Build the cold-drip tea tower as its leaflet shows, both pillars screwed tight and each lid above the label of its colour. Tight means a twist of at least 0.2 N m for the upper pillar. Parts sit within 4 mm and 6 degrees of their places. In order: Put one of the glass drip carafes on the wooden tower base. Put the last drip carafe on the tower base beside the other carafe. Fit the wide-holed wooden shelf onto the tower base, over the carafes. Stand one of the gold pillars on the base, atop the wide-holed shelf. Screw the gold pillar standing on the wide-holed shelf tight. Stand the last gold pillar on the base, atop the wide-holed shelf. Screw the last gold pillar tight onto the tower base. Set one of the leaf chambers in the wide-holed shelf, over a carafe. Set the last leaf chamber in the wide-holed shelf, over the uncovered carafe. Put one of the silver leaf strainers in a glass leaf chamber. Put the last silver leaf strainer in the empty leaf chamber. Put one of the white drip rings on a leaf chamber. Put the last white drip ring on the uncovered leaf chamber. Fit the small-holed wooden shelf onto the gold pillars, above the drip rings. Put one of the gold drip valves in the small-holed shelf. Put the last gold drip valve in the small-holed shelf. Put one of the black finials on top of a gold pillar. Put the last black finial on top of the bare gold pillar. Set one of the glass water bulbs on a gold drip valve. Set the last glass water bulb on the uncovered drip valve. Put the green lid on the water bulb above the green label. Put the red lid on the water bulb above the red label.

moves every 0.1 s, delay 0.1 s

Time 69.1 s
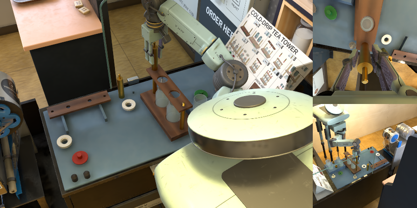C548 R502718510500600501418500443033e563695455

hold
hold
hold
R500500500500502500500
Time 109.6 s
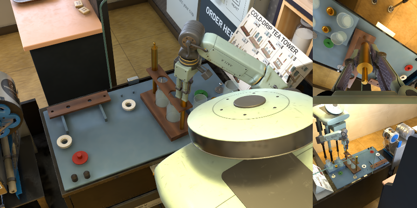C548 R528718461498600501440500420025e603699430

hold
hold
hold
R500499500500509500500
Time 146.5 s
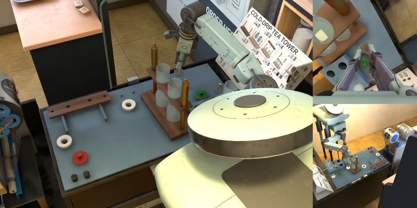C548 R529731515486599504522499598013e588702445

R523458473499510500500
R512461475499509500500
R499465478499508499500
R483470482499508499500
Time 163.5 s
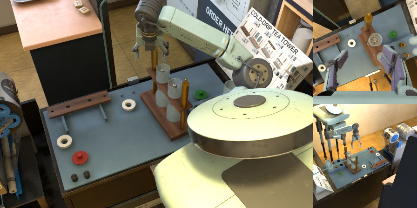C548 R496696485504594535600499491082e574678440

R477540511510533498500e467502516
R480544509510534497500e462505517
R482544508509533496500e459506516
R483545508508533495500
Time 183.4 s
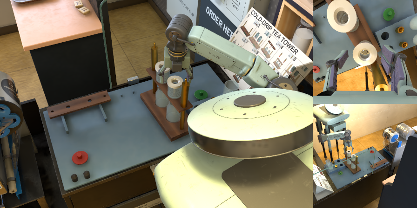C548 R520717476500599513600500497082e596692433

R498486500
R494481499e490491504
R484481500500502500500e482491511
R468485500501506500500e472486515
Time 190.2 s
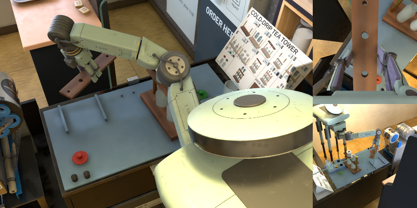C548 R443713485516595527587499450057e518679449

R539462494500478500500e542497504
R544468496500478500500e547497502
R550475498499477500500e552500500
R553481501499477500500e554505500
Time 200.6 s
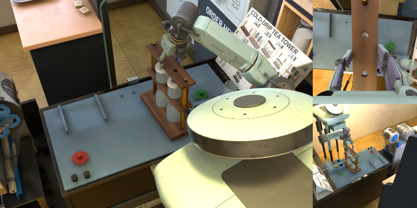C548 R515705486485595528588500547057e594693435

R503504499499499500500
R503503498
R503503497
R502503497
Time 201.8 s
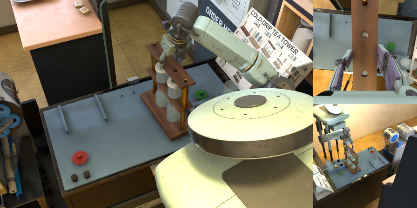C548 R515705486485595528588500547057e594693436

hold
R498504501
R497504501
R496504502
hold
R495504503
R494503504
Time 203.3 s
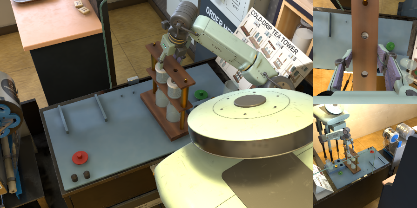C548 R515705486486595527588500548057e594692436

R501502500
hold
R500503501
hold
R501503502
R501503503
R502503504
R502504504
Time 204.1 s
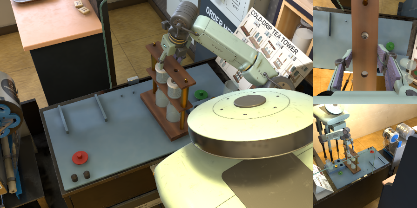C548 R515705486486595527588499548057e594692436

R503504505
R504504505
R505504505
R503504503500499499500
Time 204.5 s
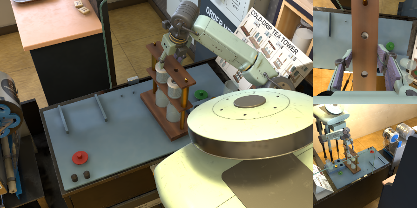C548 R515705486485595527588500548057e594692436

R502503501500502499500
R501502499500505499500
R501500499500506499500
R500501499500504500500
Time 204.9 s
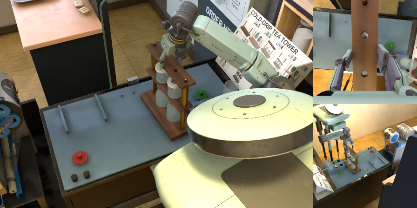C548 R515705486486595527589500546057e594692435

R500502499500498500500
R499502499500497500500
R499503500
hold
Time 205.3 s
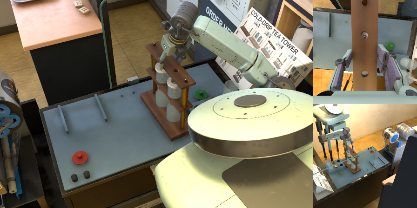C548 R515705486486595528588500547057e594692435

hold
R500503499
R501503499
hold
R502503498
R502503496
R503503496
R503503495
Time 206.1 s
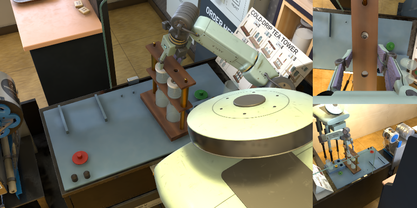C548 R515705486485595528588500547057e595692435

R502501496498500499500
R501500498498501499500
R500499500498502499500
R499500502
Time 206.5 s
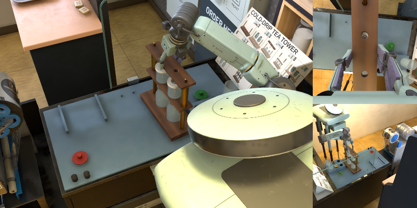C548 R515705486485595528588500547057e595692435

R499501502499500499500
R499503502500498499500
R499503501500497500500
hold
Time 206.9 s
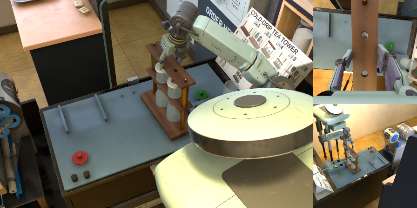C548 R515705486486595527588499547057e594692435

R500503501499499500500
R500503501500501499500
R500503500500504499500
R500504500500505500500
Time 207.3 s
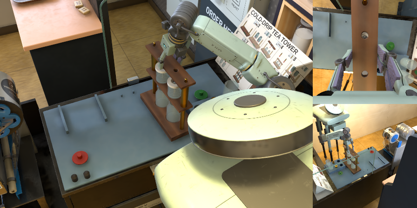C548 R515705486486595528588499547057e594692435

hold
R500503500
R499503500
R498503499
R498503498
hold
R496503498499503500500
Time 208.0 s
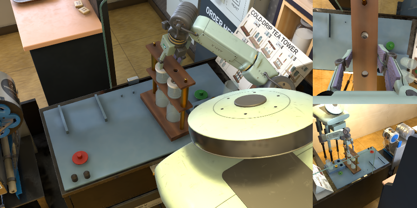C548 R515705486486595528589499546057e594692435

R495503497
R495503496
R495503497
R495503498499500500500
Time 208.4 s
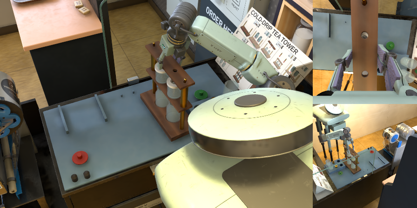C548 R514705485487595528589499546057e594691435

R497503500499497500500
R498503501
R499503502
R499502501
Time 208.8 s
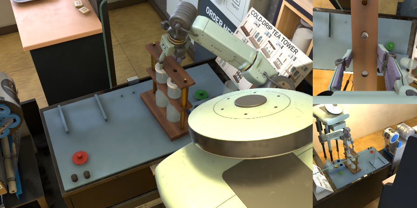C548 R515705486486595528589499547057e594691435

R498503501499500500500
R497503500499502500500
R498504500499504500500
R499504499499503500500
R500504499499500500500
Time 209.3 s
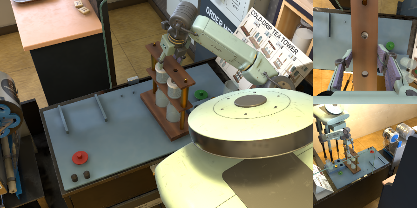C548 R515705486486595528589499546057e594691435

R500504500499497500500
hold
R500503501
R499503500
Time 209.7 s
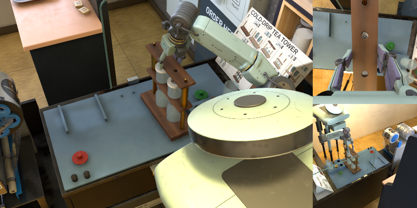C548 R515705486486595527588500547057e594692435

R498503500
R497503501
hold
R496503502
R495504503
hold
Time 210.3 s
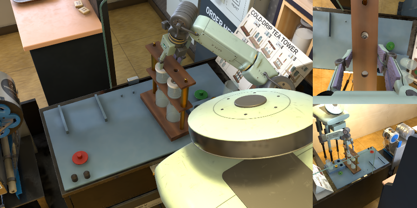C548 R515705486486595527588500547057e594692435

R495503505
R496502504500499500500
R497501503501501500500
R499500501501503501500
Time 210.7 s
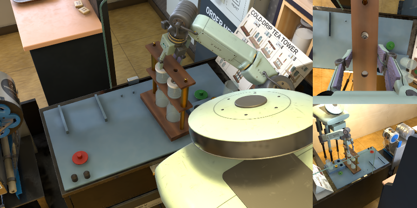C548 R515705486486596526588500547057e593691436

R500501500
R501502499501501501500
R501503499501498500500
R501503499500497500500
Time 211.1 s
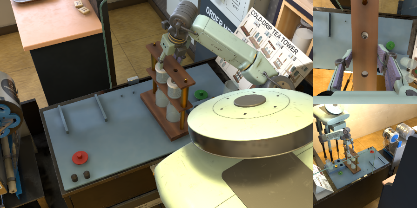C548 R515705486486595527589500546057e594691435

hold
R500503500500499500500
R500503500500501500500
R500503501500503500500
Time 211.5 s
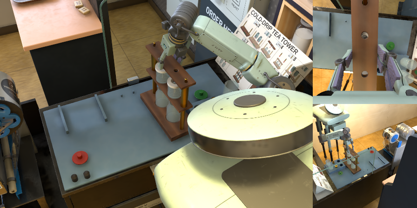C548 R515705486486595527588500547057e594692435

hold
R501503501
R501503502
R502503503
R503503504
hold
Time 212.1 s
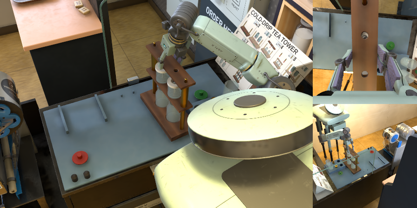C548 R515705486486595527589500546057e594692435

R504503504
R505503504
R506503504
R506504504500503499500
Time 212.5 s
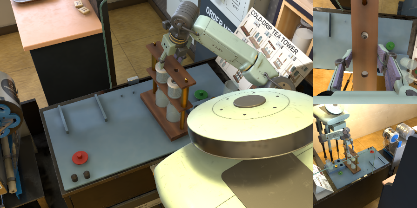C548 R515705486485595527588500547057e594692435

R506504504
R507504502
R505504501500502499500
R503504500499500500500
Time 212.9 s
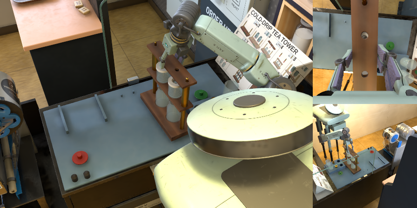C548 R516705486485595527588501547057e595692435

R501500500500500500500
hold
hold
hold
hold
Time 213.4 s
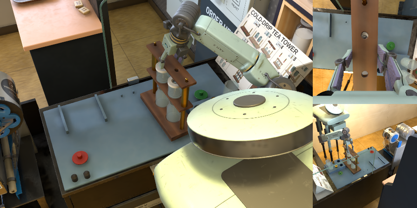C548 R516705486484595527588501547057e595692435

R501500500500500500500
hold
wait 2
R502499501500500500515
R502500501
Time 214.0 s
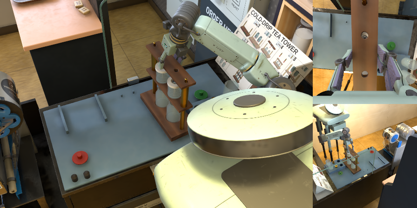C548 R515705486484595527588502547057e595692435

R502500501
hold
hold
R500494500
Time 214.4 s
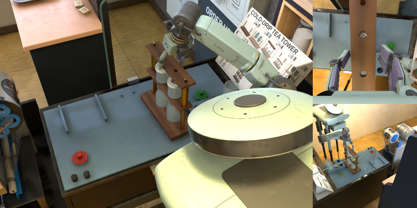C548 R516705486484595527588502547072e595692435

R501486501
R502478501
R504473500500499499500
R512473497500496499500
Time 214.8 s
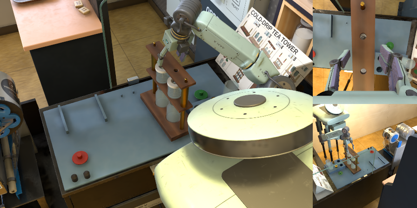C548 R516700486484595527588502547072e593690435

R524476494501491500500
R537486493501483501500e521507483
R545498491501476501500e530513477
R545513491501472500500e534516471
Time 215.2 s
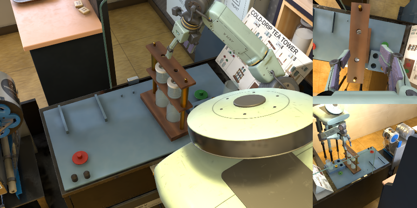C548 R525690484481595525581501558072e596689431

R544525490501469500500e534517467
R540535491501468500500e531518466
R536541492500468501500e527518467
R532544493500468501500e522519473
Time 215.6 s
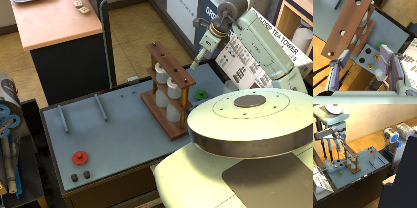C548 R543699480471594517550500587072e610696417

R530546493500468500500e518520478
R529546493501468501500e514515480
R529546493500468501500e511509480
R530545493500469501500e508509486
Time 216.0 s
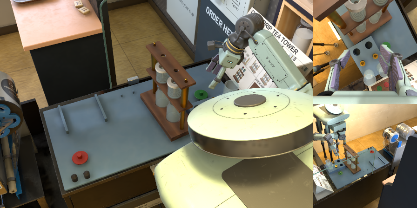C548 R556718477465594502506500600072e618704407

R529546494500469500500e505507491
R527547494500472500500e504503490
R523545494500478500500e504505492
R517537496500486500500e503501493
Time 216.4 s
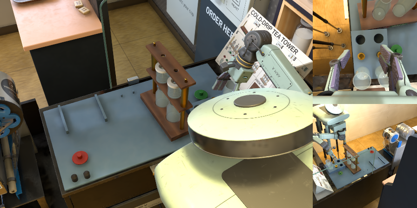C548 R567737474466593487464500593072e620707402

R509528498500493500500e501499495
R503515499
R501506500
hold
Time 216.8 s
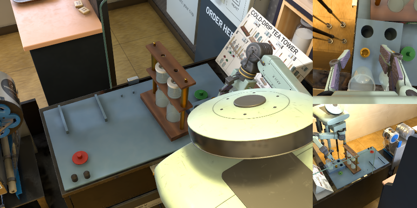C548 R572749473467593482452500588072e621707400

hold
R499501500500500500482
R498508499
R497517498
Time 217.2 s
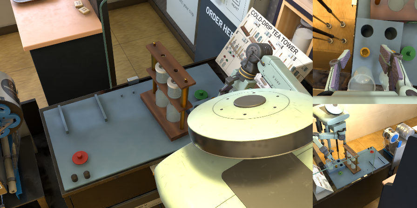C548 R572750473467593482452500588071e621708400

R498523499
R499523500
R500515500
hold
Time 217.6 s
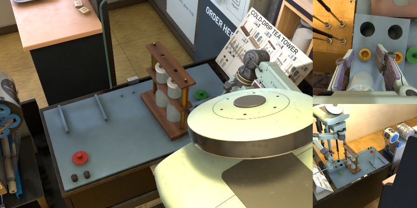C548 R571758473467593482452500588054e622712400

hold
hold
R500500500500500500467
hold
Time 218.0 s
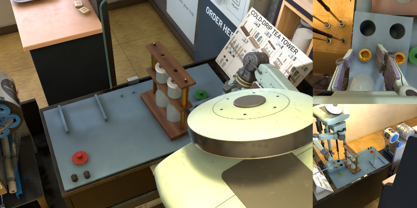C548 R571759472467593482452500588054e623713399

hold
hold
hold
hold
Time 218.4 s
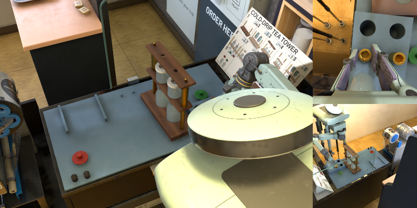C548 R571759472467593482452500588029e623713399

hold
hold
R500496500500500500492
R500488500
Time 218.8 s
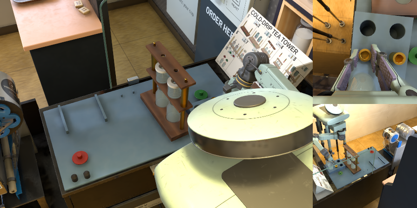C548 R571759472467593482452500588028e623713399

R500480500
R500474500
R498466501e495480502
R495456502
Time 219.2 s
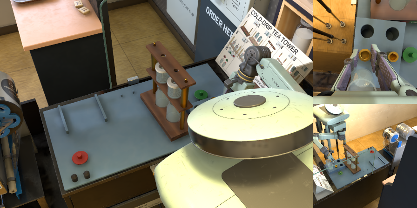C548 R571751472467593482452500588028e622709400

R490450503500502500500
R485448505500506500500
R481448506500509500500
R478448507500511500500e487480512
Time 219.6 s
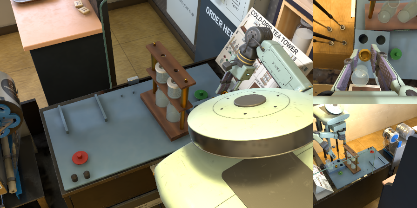C548 R567730474466593484457500590028e618699402

R476448507500512500500e488488518
R475451507500511500500e488495523
R472452506500510500500e485495527
R468455504500507500500e482498532
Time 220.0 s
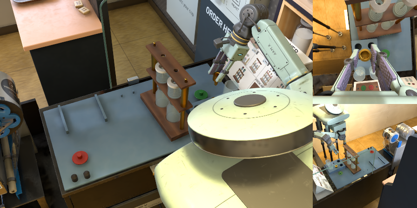C548 R557709477465593490472500596028e613693409

R463458502e478496534
R458462500e474496536
R454467498e472495535
R451473495e472493530
